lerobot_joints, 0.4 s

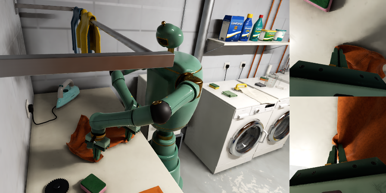R joints 93 -18 -114 80 -116 86 43, 343 128 917, 6 -9 -99, 51 -86 11, 7. L joints 94 35 -113 81 -112 76 67, 545 227 928, 8 0 -100, 65 -76 5, 3. Torso joints 380. Base. Camera 687 967 1638, -41 -80 -44, -91 41 9
{"right_j1.pos": 92.8, "right_j2.pos": -18.2, "right_j3.pos": -113.9, "right_j4.pos": 79.8, "right_j5.pos": -115.5, "right_j6.pos": 86.2, "right_j7.pos": 43.2, "right_grip.pos": 7, "left_j1.pos": 94.3, "left_j2.pos": 34.8, "left_j3.pos": -112.5, "left_j4.pos": 81.4, "left_j5.pos": -112.1, "left_j6.pos": 75.9, "left_j7.pos": 67.3, "left_grip.pos": 3, "t1.pos": 380.4, "forward.pos": 0.0, "left.pos": 0.0, "turn_left.pos": 0.0}

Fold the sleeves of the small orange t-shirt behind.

{"right_j1.pos": 92.5, "right_j2.pos": -17.0, "right_j3.pos": -114.1, "right_j4.pos": 80.7, "right_j5.pos": -115.9, "right_j6.pos": 85.3, "right_j7.pos": 43.6, "right_grip.pos": 2, "left_j1.pos": 94.3, "left_j2.pos": 34.8, "left_j3.pos": -112.5, "left_j4.pos": 81.3, "left_j5.pos": -112.1, "left_j6.pos": 75.9, "left_j7.pos": 67.2, "left_grip.pos": 3, "t1.pos": 380.2, "forward.pos": -0.1, "left.pos": 0.1, "turn_left.pos": 0.0}
